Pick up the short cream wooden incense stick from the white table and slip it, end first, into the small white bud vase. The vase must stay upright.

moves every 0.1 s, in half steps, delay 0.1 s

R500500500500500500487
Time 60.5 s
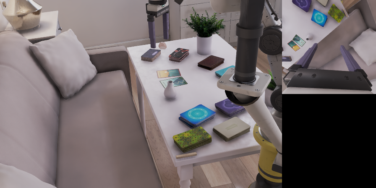C530 R511607523500600500444500417080e570547480

R500508490498498498500
R500520476497494495481
R499536459495488493500
R498550443494484489487
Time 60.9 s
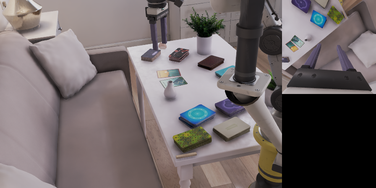C530 R511609521502600499445500416054e570547480

R497560435492480486500
R500566431492480486487
R500570431493480484500
R500570433493478484500
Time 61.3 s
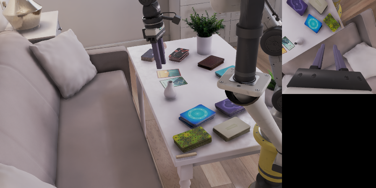C530 R511624505514599494460500409029e567548476

R501572435493478484500
R503574438495480485500
R503576440495480485500
R504578442495480483500
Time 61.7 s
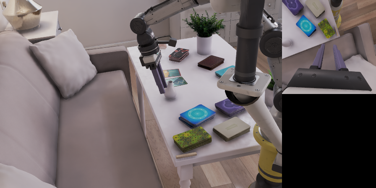C530 R512641491527596494475500403029e559551473

R507580446497480483500
R507580450497478485500
R510584455497478483500
R511586459499480484500
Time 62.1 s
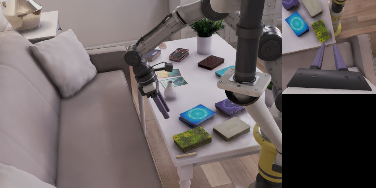C530 R513659479540591497492500400029e548559469

R514586464499480484500
R517588471501480484500
R518584481500480486500
R518576489500482488500
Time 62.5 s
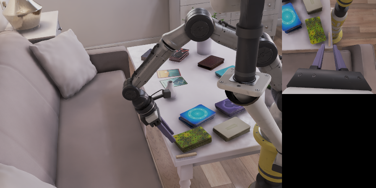C530 R517678471552585504508500400029e536571464

R517560495501488492500
R513544498501494496500
R506524499
R502508500
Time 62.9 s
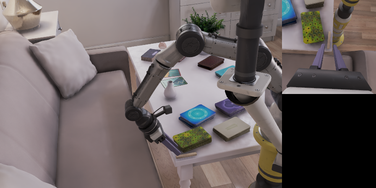C530 R520691470557582509516500401029e529581461

R502502500
hold
hold
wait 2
R502510502
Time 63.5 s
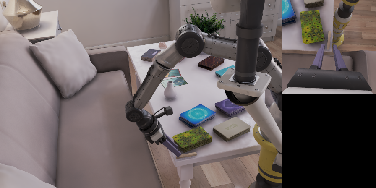C530 R520691470556582509516500401029e529581462

R504522503500502498500
R506526503
R506524503500500500500
R504516501
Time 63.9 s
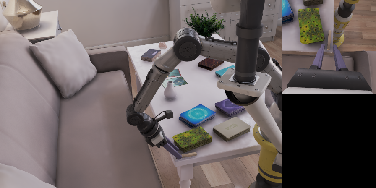C530 R521695471557582509515500401029e528584462

R502508500
R502504500
hold
hold
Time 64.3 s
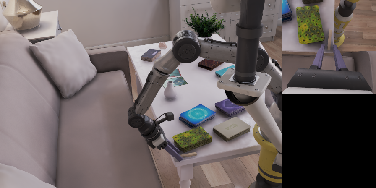C530 R522697471557582509515500401029e527586462

R500500500500500500472
hold
hold
hold
hold
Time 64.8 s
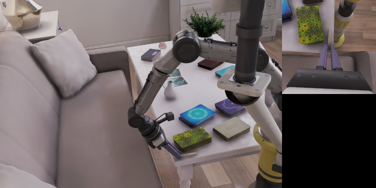C530 R522697471557582509515500401010e527586462

hold
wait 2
R500482500499500504500
R500462502499502508500
R498442512499504518500
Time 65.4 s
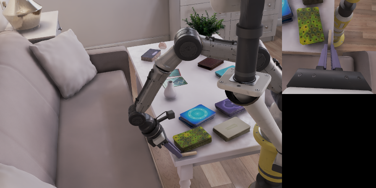C530 R522695471555583508515500401010e528584462

R499428526497504526500
R497430550496504532500
R498438571496506534500
R498448579496506534500
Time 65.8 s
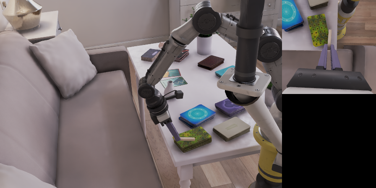C530 R521682478540592505512500401010e542567467

R498454583498506534500
R497460585498506536500
R499464585500506536500
R501468586500506535500
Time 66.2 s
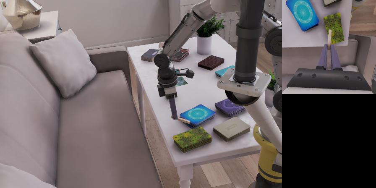C530 R521671496513599500507499400010e559556476

R501470586500504535500
R501472586500504536500
R503476586500506536500
R505480586502506535500
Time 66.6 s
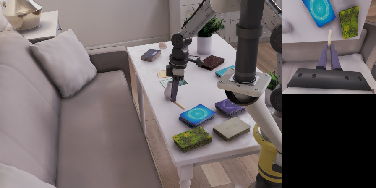C530 R521663517482598499502500400010e571552482

R505480586502506535500
R507482585502506537500
R507486585504506537500
R505488584504506535500
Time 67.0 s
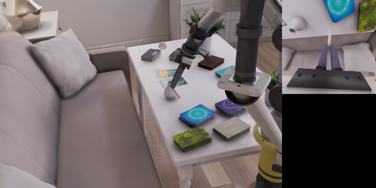C530 R522659537455589501497500400010e580554490

R506490582504506535500
R508494583504506537500
R508498581504504535500
R507500572505504531500
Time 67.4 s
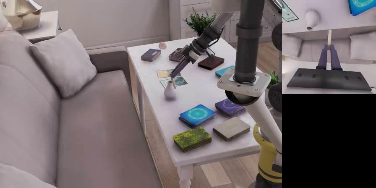C530 R524658555433574505492500400010e585561500

R505502562503506529500
R504504547502504523500
R502504533501502514500
R501502516501502506500
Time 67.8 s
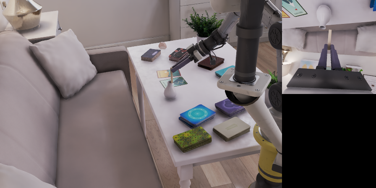C530 R525658568420559509490500401010e589570511

hold
hold
hold
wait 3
R496500509
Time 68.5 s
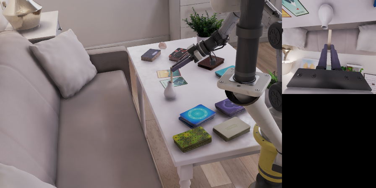C530 R525658569419558509489500401010e589572512

R495502519
R494504523
R494504523
R497506518
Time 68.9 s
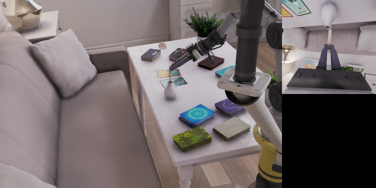C530 R524659573419558509489500401010e589574514

R498508510
R499512504
R500516500
R500522500
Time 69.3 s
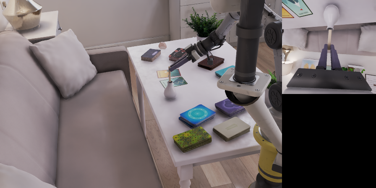C530 R523661575419558509489500401010e588576517

R500528500
R500536500
R500542500
R500538500
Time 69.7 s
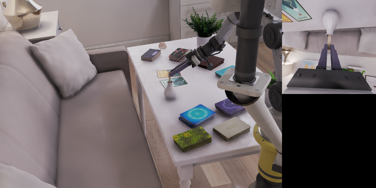C530 R523668575419558509489500401010e587580519

R500532500
R500522500
R500514500
hold
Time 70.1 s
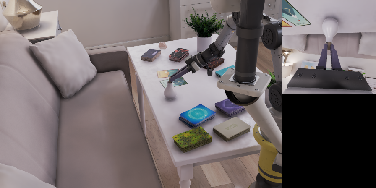C530 R523675575419558509489500401010e587585521

hold
hold
R500500500500500500516
hold
hold
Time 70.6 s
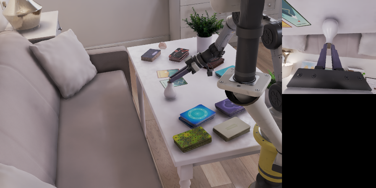C530 R523675575419558509489501401021e587585521

hold
R502492500500500500519
R506478499
R514458499500500500525
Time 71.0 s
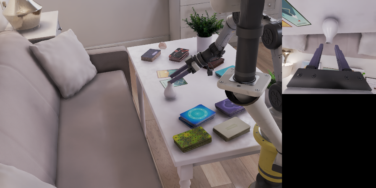C530 R524674575419558509489501401045e587585521

R525442496
R531432495500500500521
R535430496
R529442497
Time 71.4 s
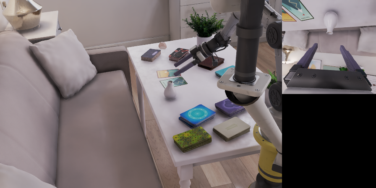C530 R530660574419558510489501401080e591576516

R521460498
R513476498
hold
hold
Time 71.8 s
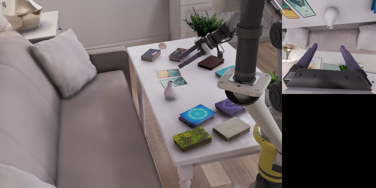C530 R534652574419558510489501401080e594570512

hold
hold
hold
hold
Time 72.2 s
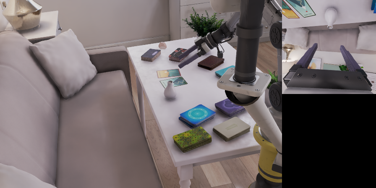C530 R534653574419558509489501401080e594570512

hold
hold
hold
hold
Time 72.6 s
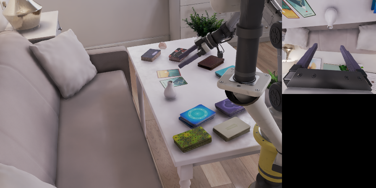C530 R534653574419558509489501401080e594570512

done
